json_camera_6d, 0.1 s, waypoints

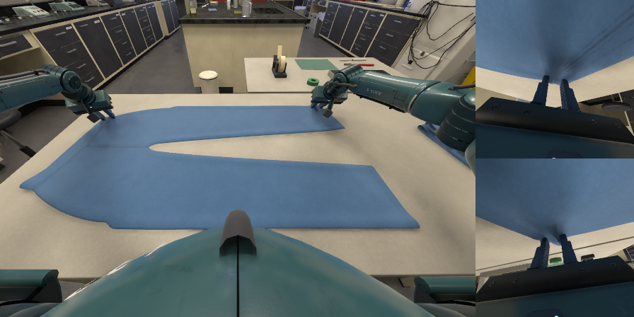R 343 -230 684, 6 5 100, -100 -7 6, 23. L -517 -168 627, -19 23 95, -92 29 -26, 23. Base. Head 0 48. Camera 371, 0 -67 -74
{"right": {"position": [0.343, -0.230, 0.684], "rotation": [-0.075, 0.996, -0.050, -0.996, -0.071, 0.062], "gripper": 0.023}, "left": {"position": [-0.517, -0.168, 0.627], "rotation": [0.332, 0.931, -0.152, -0.923, 0.288, -0.255], "gripper": 0.023}, "base": [0.000, 0.000, 0.000], "head": [0.001, 0.838]}

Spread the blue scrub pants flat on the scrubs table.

{"right": {"position": [0.339, -0.226, 0.688], "rotation": [-0.081, 0.994, -0.072, -0.995, -0.077, 0.058], "gripper": 0.015}, "left": {"position": [-0.513, -0.166, 0.632], "rotation": [0.328, 0.930, -0.165, -0.925, 0.281, -0.255], "gripper": 0.015}, "base": [0.000, -0.001, 0.000], "head": [0.007, 0.834]}
